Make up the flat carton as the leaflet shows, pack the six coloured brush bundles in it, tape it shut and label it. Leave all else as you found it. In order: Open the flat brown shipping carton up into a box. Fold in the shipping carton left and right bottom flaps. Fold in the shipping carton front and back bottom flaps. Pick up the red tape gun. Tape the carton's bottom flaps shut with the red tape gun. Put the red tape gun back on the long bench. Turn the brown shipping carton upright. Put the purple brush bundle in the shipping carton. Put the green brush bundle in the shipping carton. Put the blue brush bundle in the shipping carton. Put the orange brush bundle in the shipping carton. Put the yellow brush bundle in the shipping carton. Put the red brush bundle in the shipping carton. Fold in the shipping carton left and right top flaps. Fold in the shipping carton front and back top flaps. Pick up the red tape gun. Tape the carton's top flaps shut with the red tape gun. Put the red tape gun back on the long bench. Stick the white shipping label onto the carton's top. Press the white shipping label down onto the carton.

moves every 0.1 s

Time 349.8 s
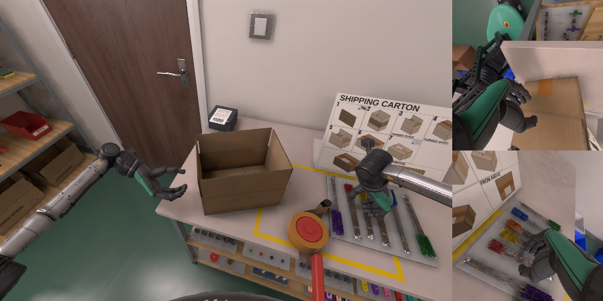C546 R610638327489598516595515472028t516527624i521569625m504572625r487570622l472572609e623557252 L466624338599503517493416554036t515479624i521428625m504428625r488427622l472426609e405585261 E500545

R500511503497501489500t500507498i500496499l500499500
R499510503497501491500t501517495i500490498m500494499
R500510501498501494500t500501500i500499500m500499500
R500509500t500506499i500496499m500497499
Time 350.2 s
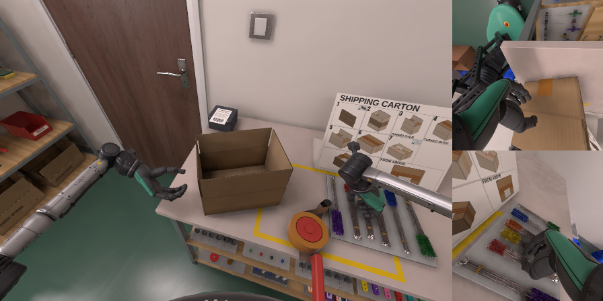C546 R611643328500599513596503471015t516536622i521564624m504568625r487569622l472572609e618563257 L466624338599503516493416554036t515479624i521428625m504428625r488427622l472426609e405585261 E500545

R500509500t499487503i500506501m500501500
R500508500i500504501
R500507500m500501501
R500508499
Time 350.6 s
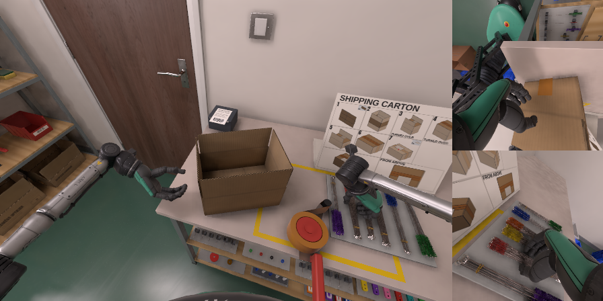C546 R611645329501599513596503471027t515526624i521568625m504566624r487569622l472572609e618565258 L466624338599503516493416554036t515479624i521428625m504428625r488427622l472426609e405585261 E500545

Rm500503502
Rm500504502
hold
Rm499505502
Rt500502500i500497500m499501502r500497500l500497500
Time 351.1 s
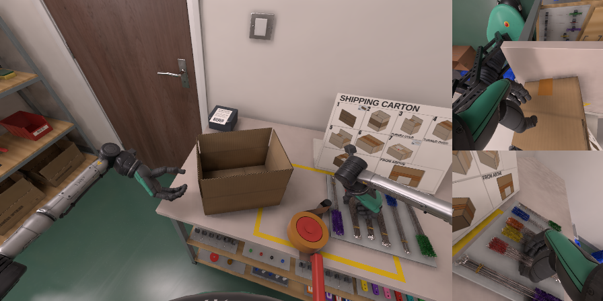C546 R611645329502599513596502471028t515525624i521569625m504566624r487569622l472572609e617565259 L466624338599503516493416554036t515479624i521428625m504428625r488427622l472426609e405585261 E500545

Rt500504500i500495500m500498501r500495500l500495500
Rt500504500i500495500m500497501r500495500l501495500
Rt500504500i500495500m500497501r500495500l501495500
Rt500504500i500495500m500497501r500495500l500495500
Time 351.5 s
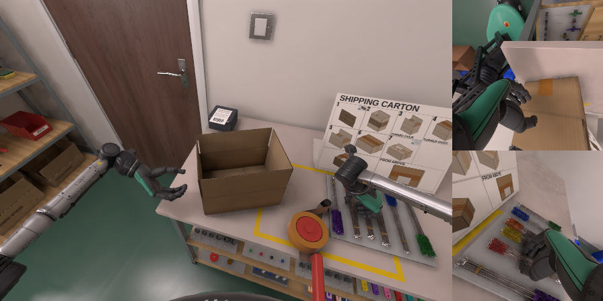C546 R611645329502599513596501471020t515529624i521563625m504564625r487564622l473566609e617565259 L466624338599503516493416554036t515479624i521428625m504428625r488427622l472426609e405585261 E500545

Ri500495500m500496500r500495500l500495500
Rt500499500i500499500m500496500r500494500l500495500
Rm500496500r500500499l500495500
R499507500t500502499i500498499m500502500r500498499
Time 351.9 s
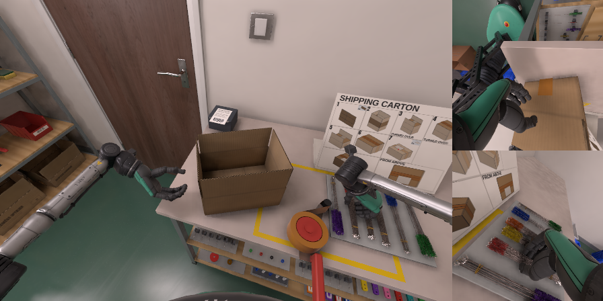C546 R611645329502599513596502471019t515527625i521561626m504560625r487559622l472560609e617565258 L466624338599503516493416554036t515479624i521428625m504428625r488427622l472426609e405585261 E500545

Rt500512497i500494498m500502500
Rt501514497r500499500
Rt501514497i500494498
R500501500t501514497i500493498m500500501r501498500
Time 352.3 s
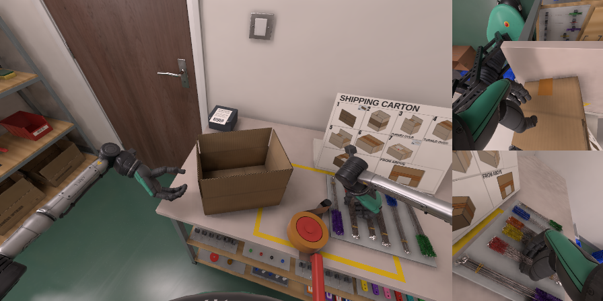C546 R611646329501599513596503471017t515529624i521561625m504562624r487560622l472558609e617565258 L466624338599503516493416554036t515479624i521428625m504428625r488427622l472426609e405585261 E500545

R500497500t501514497i499492498r501498499
R501494500t501515496i499491497m500498500r501497499
R501491500t501516496i499489497r500496498
R500491499t501511497i500492498m500497499r500499500l500499500
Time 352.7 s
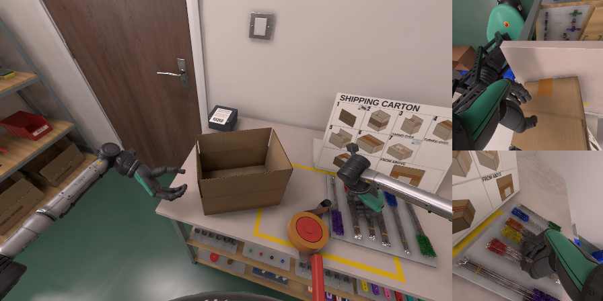C546 R610643328501599513596503471010t515534624i521558625m504560624r488559621l472558609e618564258 L466624338599503516493416554036t515479624i521428625m504428625r488427622l472426609e405585261 E500545

R500490500t501512496i500492498
R500490500t502514495i500491497m500497499l500498500
R500491500t502516495i499491497r500498499
R500494500t502517494i499490497m500497499
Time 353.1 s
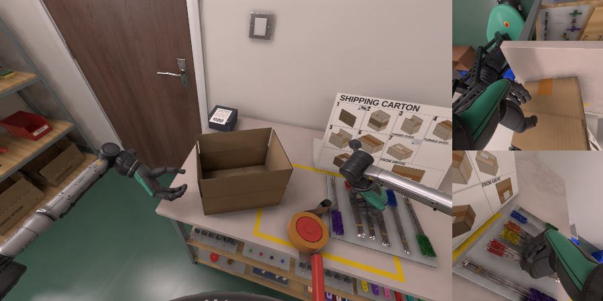C546 R610639328500599513596503471009t515534624i521558625m504559624r488559621l472556609e619562257 L466624338599503516493416554036t515479624i521428625m504428625r488427622l472426609e405585261 E500545

Rt503518493m500497499
Rt503520493i499488496m500496499
hold
Rt503521492m500496499l500499500
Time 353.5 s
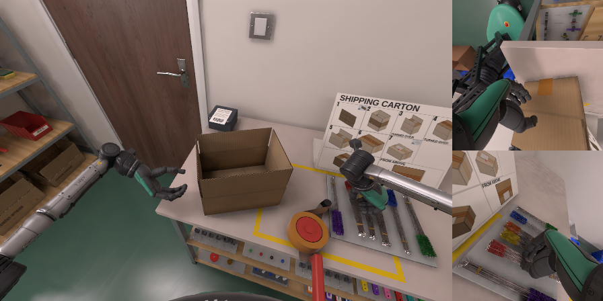C546 R611639328500599513596503471008t515534624i520557626m504559624r488559621l472556609e619562257 L466624338599503516493416554036t515479624i521428625m504428625r488427622l472426609e405585261 E500545

R496501501
R493503502
R493504502
R496504501
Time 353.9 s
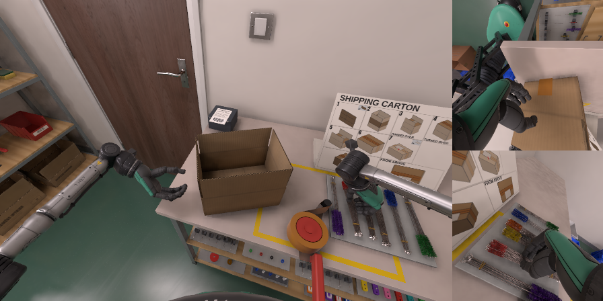C546 R608641329501599513596503471008t515534624i520557626m504559624r488559621l472555609e618563258 L466624338599503516493416554036t515479624i521428625m504428625r488427622l472426609e405585261 E500545

R498504500
R500505499
R500505499
R500505500
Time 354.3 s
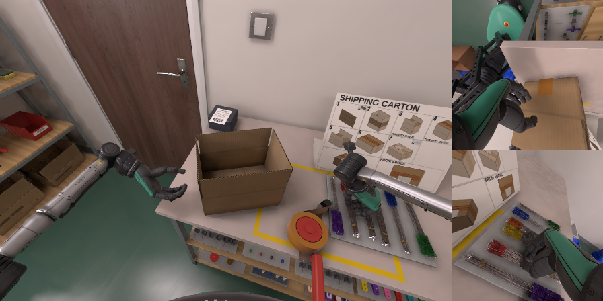C546 R608643329500599513596503471008t515534624i520557626m504559624r488559621l472555609e617564258 L466624338599503516493416554036t515479624i521428625m504428625r488427622l472426609e405585261 E500545

hold
Rt504522492i500488496r500499500
hold
hold
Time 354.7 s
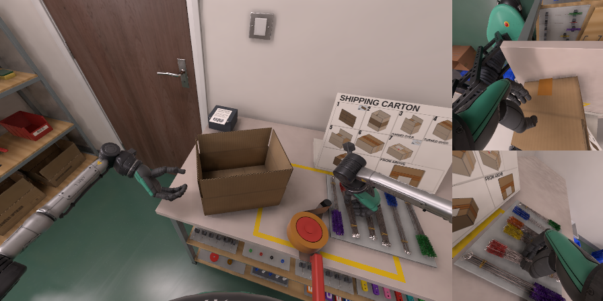C546 R608643329500599513596503471008t515534624i521557626m504559625r488559621l472555609e617565258 L466624338599503516493416554036t515479624i521428625m504428625r488427622l472426609e405585261 E500545

R500500500t502511497i500494498m500498500r500499500
Rt500499500i499500500m500499500
R500500500i499501500m500501500r500501500l500501500
Rt500498500i499502500m500502500r500502500l500502500
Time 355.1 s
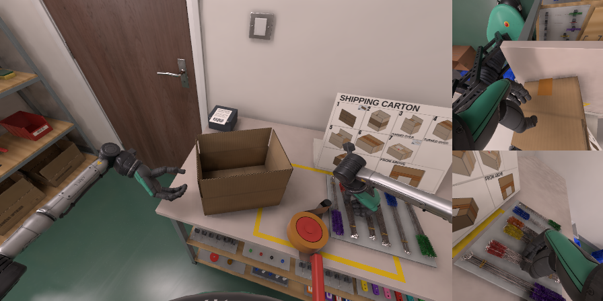C546 R608643329500599513596503471010t515533624i520557626m504559625r488559621l472555609e617565259 L466624338599503516493416554036t515479624i521428625m504428625r488427622l472426609e405585261 E500545

Rt500498500i500503500m500503500r500503500l500503500
Rt500493500i500509500m500508500r500508500l500509500
Rt500493500i501510500m500508500r500508500l500513500
hold
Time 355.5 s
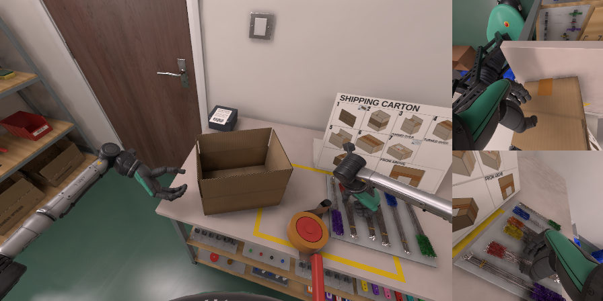C546 R608643329500599513596503471025t514527624i521567626m504567625r488567621l472566609e617565259 L466624338599503516493416554036t515479624i521428625m504428625r488427622l472426609e405585261 E500545

Rl501507500
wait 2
Rl500501500
hold
R500500500
R500502500
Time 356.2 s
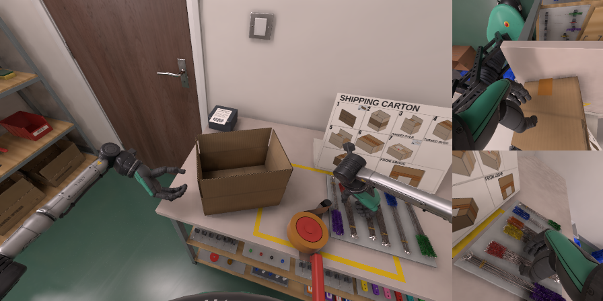C546 R608643329500599513596503471028t514525624i521569626m504568625r488569621l473571609e617565259 L466624338599503516493416554036t515479624i521428625m504428625r488427622l472426609e405585261 E500545

R500504499
R500505499
R500504500
R500504500t501500500
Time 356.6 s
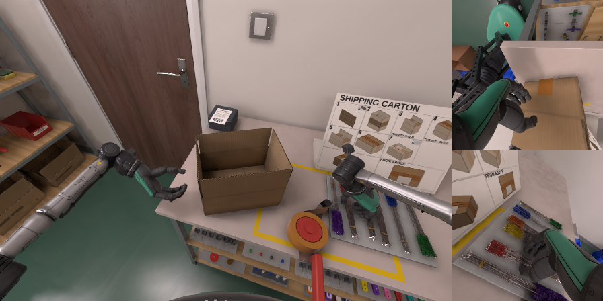C546 R608645329501599513596503471028t514525624i521569626m504568625r488569621l473571609e617565259 L466624338599503516493416554036t515479624i521428625m504428625r488427622l472426609e405585261 E500545

R500504500
R500505500
R499506500m500501502
R499506500
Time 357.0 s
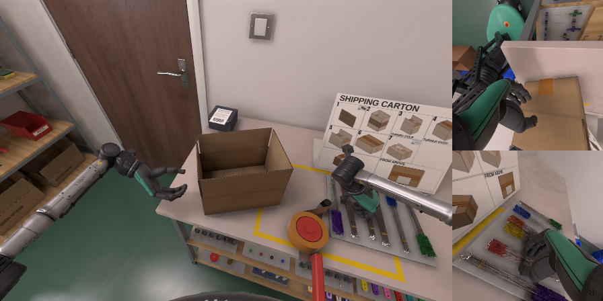C546 R609646329501599513596503471028t515525624i521568626m504567624r488569621l473571609e616566259 L466624338599503516493416554036t515479624i521428625m504428625r488427622l472426609e405585261 E500545

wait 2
Rm499503503
Ri500500499
R498506501500500500500
R497505501499500497500m500504503
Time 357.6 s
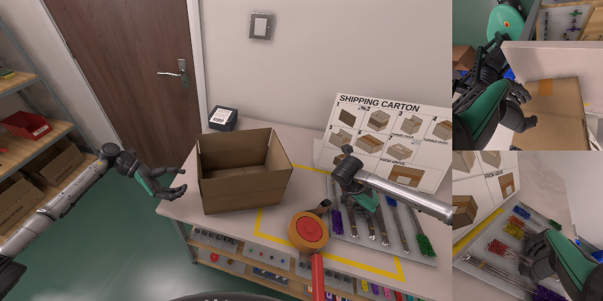C546 R609646330503599512596501471027t515525624i521568625m504567624r488569621l473571609e616566260 L466624338599503516493416554036t515479624i521428625m504428625r488427622l472426609e405585261 E500545

R496504501499500497500i500500501
Rm500504503
R498505500500500500500m500504503
R499505500
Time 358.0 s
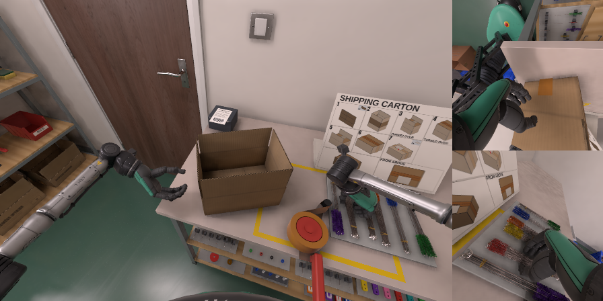C546 R608645330506599511596497471028t515525624i521568626m504568625r488569621l473571609e615567261 L466624338599503516493416554036t515479624i521428625m504428625r488427622l472426609e405585261 E500545

hold
Rt500505500i500493500m500495501r500496500l500495500
Rm500495500
Rt500505500i500493500m500494500r500496500l500495500
Rt500502500i500495500m500494500r500496500l500495500
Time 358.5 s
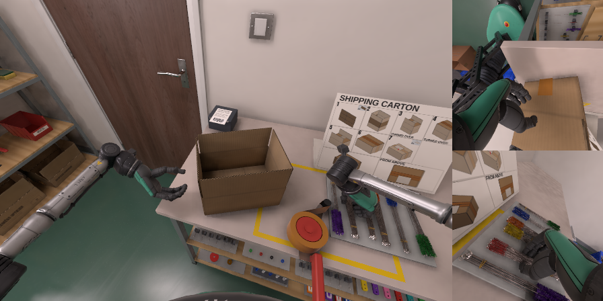C546 R608645330506599511596497471020t515529625i521563626m504565625r488565621l472566609e615567261 L466624338599503516493416554036t515479624i521428625m504428625r488427622l472426609e405585261 E500545

Rt500499500i500498499m500495500r500496500l500495500
Rt500503499i500495498m500499500r500493500l500493500
Rt501511497i500493497m500499499r500493500
Rt501518495i499490497m500498499r500499500
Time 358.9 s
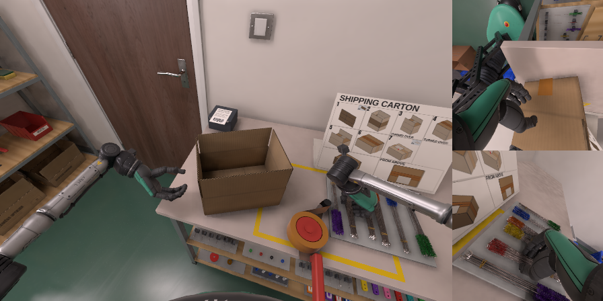C546 R608645330506599511596498471018t515528624i521561626m504562625r487561622l472559609e615567261 L466624338599503516493416554036t515479624i521428625m504428625r488427622l472426609e405585261 E500545

Rt502520494i499490497r500497499
Rt502519494
Ri500489497
Rt501517495
hold
R499502499
R499499499
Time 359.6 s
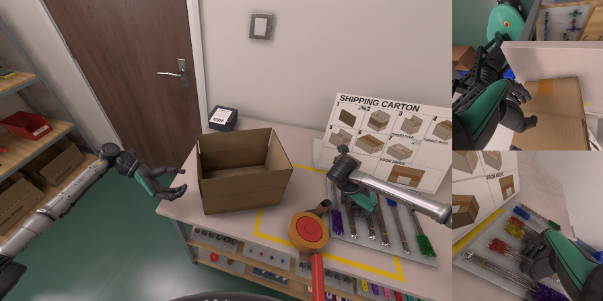C546 R608645330506599512596498471017t515530624i522561626m504562625r487562622l472558609e615567261 L466624338599503516493416554036t515479624i521428625m504428625r488427622l472426609e405585261 E500545

R500495499
R500492500
R500491500t501515496m500497499r501495498
R501491500t501504499i499496499m500498500r501498499l500498500
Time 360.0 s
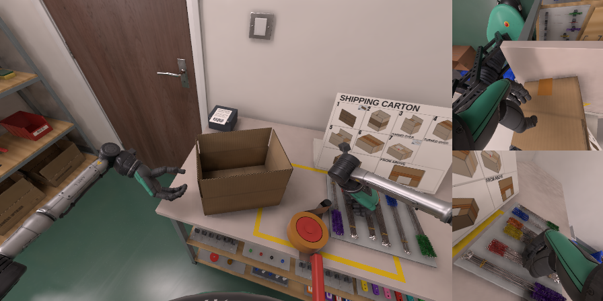C546 R608643329505599511596498471000t516543621i521553624m504560624r487558621l472558609e616566260 L466624338599503516493416554036t515479624i521428625m504428625r488427622l472426609e405585261 E500545

R501490500t501504499i499496499m500498500
R500490500t499492503i500502501m500501501r500500501l500498500
R500493499t499496503i501499501m500497501r499497501l500496500
Rt500497503i501498501
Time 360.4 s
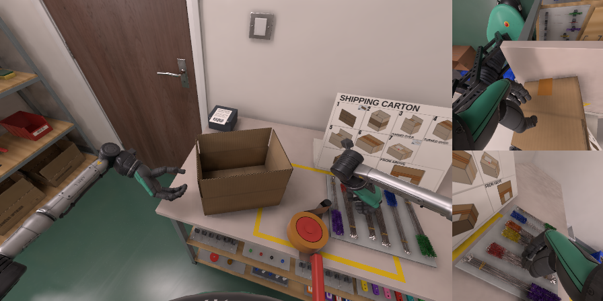C546 R608639329505599511596498471003t515538623i521554625m504559625r488556621l472555609e617564260 L466624338599503516493416554036t515479624i521428625m504428625r488427622l472426609e405585261 E500545

R500499500t500502501m500496500r500495500
Rt500504500i500497500m500495500r500496500
Rt500505500m500495500
Rt500502501i500502501
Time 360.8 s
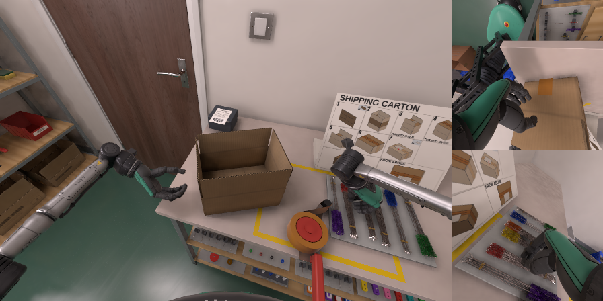C546 R608639329505599511596498471000t515540624i521551626m504553625r487551622l472552609e617564260 L466624338599503516493416554036t515479624i521428625m504428625r488427622l472426609e405585261 E500545

Rt500490502i501515503m501492493r501496497l501500499
Rt500476503i500531503m502486475r503486483l506492493
Rt501458500i498543499m502490459r504484461l510483475
Rt501458497i495535497m501498461r502493453l507486460
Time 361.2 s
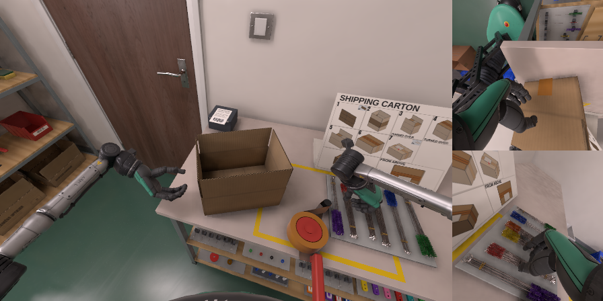C546 R608639329505599511596498471025t515519628i522581629m506538600r490537603l478543600e617564260 L466624338599503516493416554036t515479624i521428625m504428625r488427622l472426609e405585261 E500545

Rt500469495i495525494r500503464l501496460
Rt500484496i495512496l498504477
Rm500502496l499503491
Rl500501497
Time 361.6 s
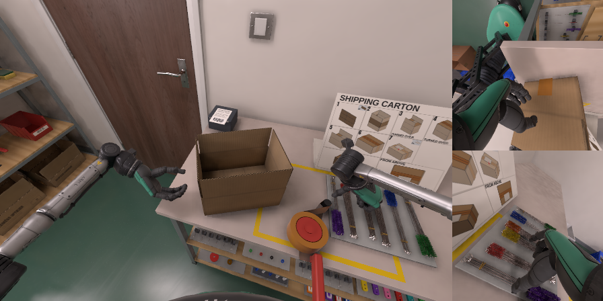C546 R608639329505599511596498471070t515489623i515605624m506542577r490539567l479539562e617564260 L466624338599503516493416554036t515479624i521428625m504428625r488427622l472426609e405585261 E500545

Rt500501501i500498501r500501499
R499500500t500511502i500487502
R499501500498500501500t500516501i500482498
R499502501497500502500t500512501
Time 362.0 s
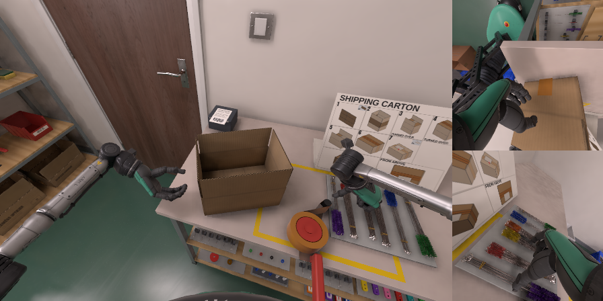C546 R608639329505599510596498471057t515496624i515593625m506543575r490540566l479539560e617564260 L466624338599503516493416554036t515479624i521428625m504428625r488427622l472426609e405585261 E500545

R500502501497500502500t500508500i500490489
R500502501497500501500i501489485
R500501500497500501500t500500497i501489487
R500501500497500501500t500503494i501490493
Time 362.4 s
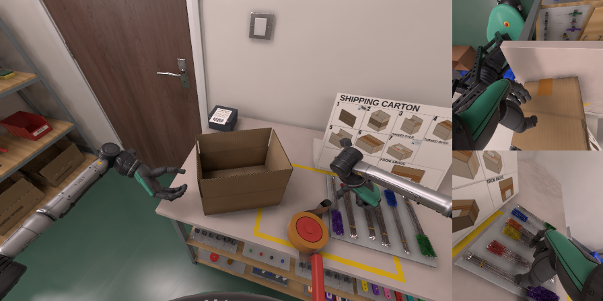C546 R607640329503600506596499471041t515504624i516577609m506543575r490540566l479539560e616565261 L466624338599503516493416554036t515479624i521428625m504428625r488427622l472426609e405585261 E500545

R501501500497500502500t501510487i500498498
R500502500497500502500t501511484i501496500
R500501500497500501500t500510487i500498500
R500501500497500501500t500509493
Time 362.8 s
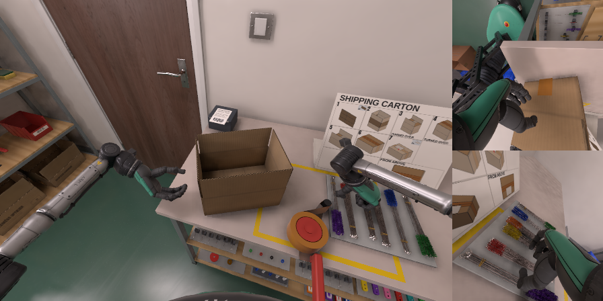C546 R608641329500600502596500471026t516516609i517572608m506543575r490540566l479539560e615565262 L466624338599503516493416554036t515479624i521428625m504428625r488427622l472426609e405585261 E500545

Rt499499501i500498499m500500499
Rt500503499i501495498m500500497r500500498l500500498
Rt501503499i500501500m501500500r499500500l500499500
Rt501504498i500498500m501500500
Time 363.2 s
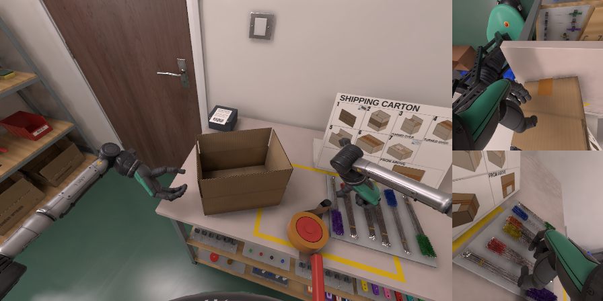C546 R608641329500600500596500471020t516520607i517568606m506543573r490540565l479539559e615565263 L466624338599503516493416554036t515479624i521428625m504428625r488427622l472426609e405585261 E500545

R501502499t501501499i500499501m500500501r500500501l500500501
R502507498501499501500t501503500i500500501
R502510498t500504499i500498499r500500499l500501499
R502511498501499502500t500502500i500499500r500500501l501500500
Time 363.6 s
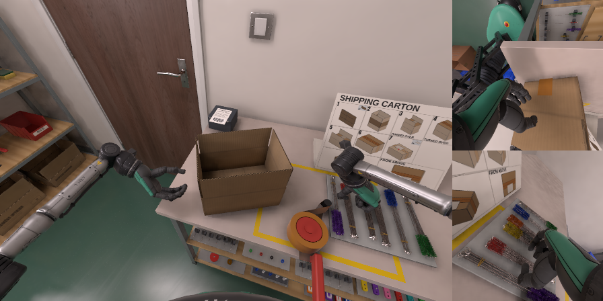C546 R608643329499600501596501472017t517524606i517569608m506543574r490540566l479539559e615566262 L466624338599503516493416554036t515479624i521428625m504428625r488427622l472426609e405585261 E500545

R501510498i500498500r499500500
R502509498500499502500t500503499i501495499m500500498r500500498l500500499
R501507499t500501500i500499500m500500501r500500499l499500500
R500506500i500502500r500500501l500500501
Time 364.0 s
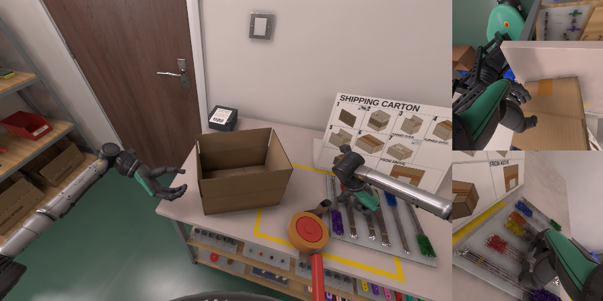C546 R609647328496600501596504473012t517527606i518565607m506543573r490540565l478539559e615566261 L466624338599503516493416554036t515479624i521428625m504428625r488427622l472426609e405585261 E500545

R499506500r500500501l501500501
R500506499501500500500r500500501
R501506499
R500508499
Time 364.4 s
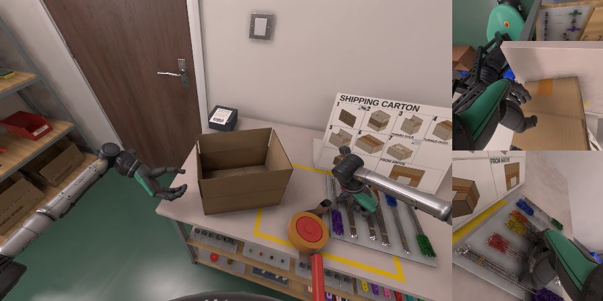C546 R609649329496600502596505473015t517526606i517568607m506543575r490540566l479539560e615567261 L466624338599503516493416554036t515479624i521428625m504428625r488427622l472426609e405585261 E500545

R500508499499500500500t501500501
hold
hold
Rt501502501i500497500
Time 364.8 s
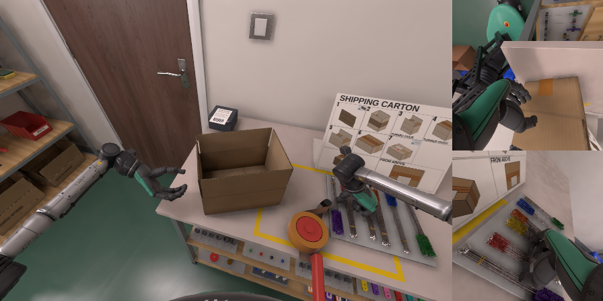C546 R609649329495600503596506473014t516526605i517568607m506543575r490540566l479539560e615567261 L466624338599503516493416554036t515479624i521428625m504428625r488427622l472426609e405585261 E500545

Rt501504501i500496500
Ri500496501
Rt501504501i500495501
Ri500495500
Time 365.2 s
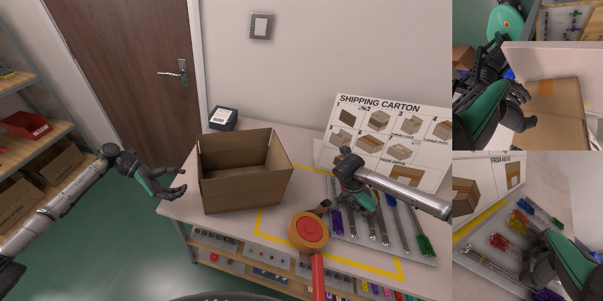C546 R609649329494600503596506473010t516528606i518563608m506543575r490540566l479539560e615567261 L466624338599503516493416554036t515479624i521428625m504428625r488427622l472426609e405585261 E500545

Ri501494500
Rt501503501i501494500
Rt501503501i500497500
Rt501504501i500500499
